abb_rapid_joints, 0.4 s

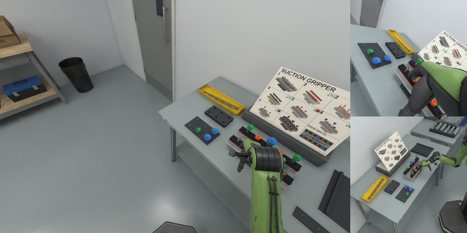R joints 3 12 128 -95 19, 453 -222 1021, 0 -1 -100, 96 -27 0, 96, tips 15 -12 123, 24 105 124, 6 106 126, -10 40 66. Torso joints 844. Base. Camera 125 13 1598, 66 11 -74, 17 -99 0
MoveAbsJ [2.7,11.5,127.9,-95.1,18.7], vmax, fine, tool0;
g_MoveTo 96.0;
Set_thumb [14.6,-12.2,122.9];
Set_index [24.1,105.3,124.5];
Set_middle [6.2,105.6,125.7];
Set_ring [-9.8,40.5,66.0];
Set_torso [844.3];
Set_base [0.0,0.0,0.0];

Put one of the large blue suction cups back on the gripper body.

MoveAbsJ [9.3,4.8,114.9,-87.5,7.4], vmax, fine, tool0;
g_MoveTo 63.6;
Set_thumb [14.7,9.9,124.9];
Set_index [24.0,84.6,125.7];
Set_middle [6.1,86.2,125.7];
Set_ring [-9.8,40.9,65.7];
Set_base [-0.2,0.0,0.0];
